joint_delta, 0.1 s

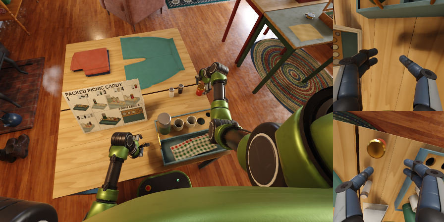R joints 21 21 70 27 -62 135, 630 -381 913, -1 0 -100, -95 -31 1, 67, tips 0 -42 145, 12 41 146, -12 41 147. L joints -20 -17 106 15 -97 16, 369 75 858, 45 -22 -87, -89 -4 -45, 48, tips 0 33 146, 12 -31 147, -12 -32 147. Torso joints 757. Base. Camera 95 -16 1744, 45 -11 -89, -23 -97 0

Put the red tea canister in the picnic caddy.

R509577358525558452501t500500500i500500500m500500500 L500499501500500500500t500500500i500500500m500500500 B500500500
